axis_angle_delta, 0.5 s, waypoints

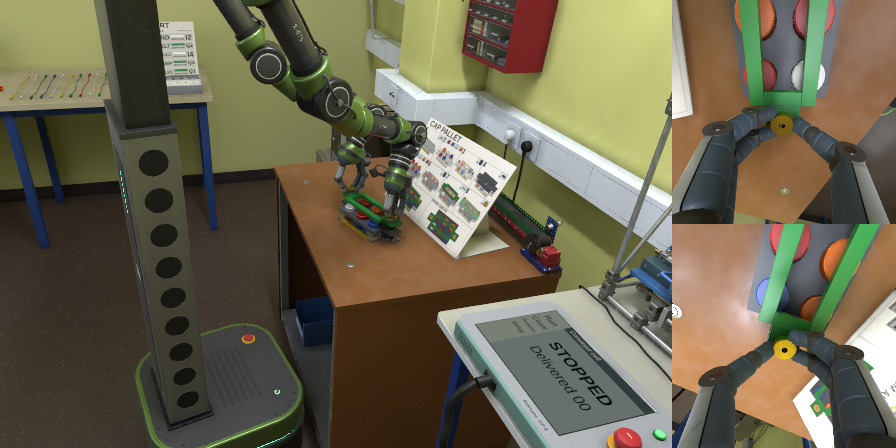R 514 -152 89, 3 1 -100, 84 54 3, 14, tips 0 -18 145, 12 13 146, -12 14 146. L 487 51 89, 3 0 -100, -100 -4 -3, 14, tips 0 16 145, 12 -16 146, -12 -15 146. Base. Camera -277 -1238 826, 42 76 -50, 88 -47 4

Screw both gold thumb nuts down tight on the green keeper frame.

right position: 0.2 0.1 0.0; rotation: 0.01 0.01 -1.00 79.9; gripper: 0.0; thumb: 0.0 2.0 -0.9; index: 0.0 -1.4 -0.6; middle: 0.0 -1.5 -0.6
left position: 0.1 -0.1 0.0; rotation: 0.01 0.01 -1.00 80.4; gripper: 0.0; thumb: 0.0 -2.2 -1.0; index: 0.0 1.6 -0.6; middle: 0.0 1.4 -0.5
base: 0.0 -0.1 0.0
